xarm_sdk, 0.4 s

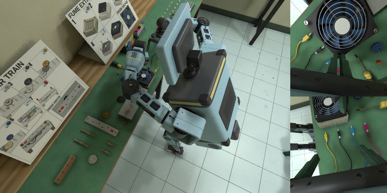R 451 -264 904, 1 50 -86, 100 0 1, 110. L 499 -114 877, 1 -1 -100, 79 61 0, 8. Base. Camera 119 595 1892, 21 -43 -88, -90 -43 0
right.set_servo_cartesian([450.9, -264.1, 904.3, 179.4, -30.2, 90.2])
right.set_gripper_position(850)
left.set_servo_cartesian([499.1, -114.3, 877.1, 180.0, 0.5, 127.8])
left.set_gripper_position(62)
base.move(0.0, 0.0, 0.0)

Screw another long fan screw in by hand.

right.set_servo_cartesian([450.8, -263.9, 904.4, 179.4, -30.2, 90.2])
left.set_servo_cartesian([499.2, -114.2, 877.1, 180.0, 0.5, 127.8])
left.set_gripper_position(116)
base.move(0.0, -0.1, 0.0)
